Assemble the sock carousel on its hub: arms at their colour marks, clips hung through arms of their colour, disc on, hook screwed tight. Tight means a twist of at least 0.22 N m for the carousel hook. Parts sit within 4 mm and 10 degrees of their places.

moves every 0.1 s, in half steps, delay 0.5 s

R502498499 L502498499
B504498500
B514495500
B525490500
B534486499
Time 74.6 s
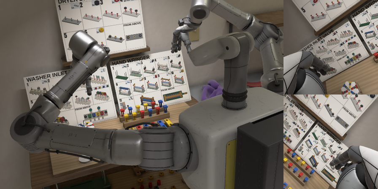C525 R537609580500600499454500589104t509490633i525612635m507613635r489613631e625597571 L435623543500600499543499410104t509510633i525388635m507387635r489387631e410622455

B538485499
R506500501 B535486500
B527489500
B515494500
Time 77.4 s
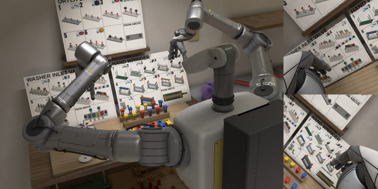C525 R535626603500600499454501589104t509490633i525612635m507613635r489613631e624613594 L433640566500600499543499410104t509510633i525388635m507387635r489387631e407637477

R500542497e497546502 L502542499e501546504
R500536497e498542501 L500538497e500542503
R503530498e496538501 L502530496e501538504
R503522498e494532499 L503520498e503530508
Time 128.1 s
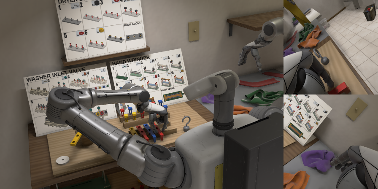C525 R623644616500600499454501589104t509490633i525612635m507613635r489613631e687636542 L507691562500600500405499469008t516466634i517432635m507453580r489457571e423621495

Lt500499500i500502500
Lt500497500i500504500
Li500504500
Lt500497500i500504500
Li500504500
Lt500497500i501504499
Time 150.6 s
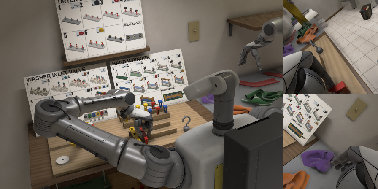C525 R623644616500600499454501589104t509490633i525612635m507613635r489613631e687636542 L490693556499600500404499471000t516462634i518439636m507453574r489456565e415625481

L448430505500540497500t504470487r500499499e503502510
L432448508500554497500t504470487m500499499
L425464508499562498500t504470487
L424474507500562500500t504470487
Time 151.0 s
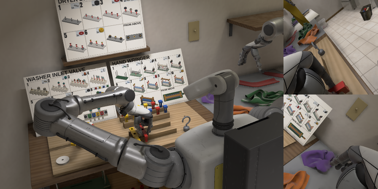C525 R623644616500600499454501589104t509490633i525612635m507613635r489613631e687636542 L490688556499600500404499471000t516462634i518439636m507453570r489455561e415623480

L422482508500562500500t504470487e514520550
L421486509500560500500t504470487e518516552
L420488512497560500500t504470487e523516558
L424494514498560501500t504470487e527516560
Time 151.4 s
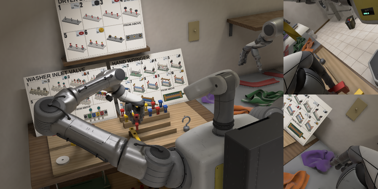C525 R623644616499600499454501589104t509490633i525612635m507613635r489613631e687636542 L481673557500600502400500498001t516462634i518439636m507452568r489454560e415624481

L431498513498556501500t504470487e529508556
L440500511498552501500t504470487e541464546
L443500509498548501500t504470487e564408539
L444498506500546503500t504470487e587386543
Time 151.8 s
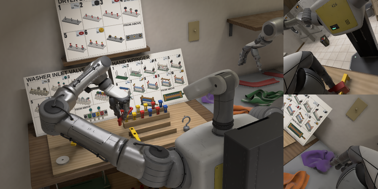C525 R623644616500600499454501589104t509490633i525612635m507613635r489613631e688636542 L464668560503600503409502542001t516462634i518439636m507451568r489454560e417628490

L441494506500544503500t504470487e602398549
L445496505500540503500t505470487e590434549
L454502503501532502500t505470487e562468540
L472506499501520502500t505470487e534490524
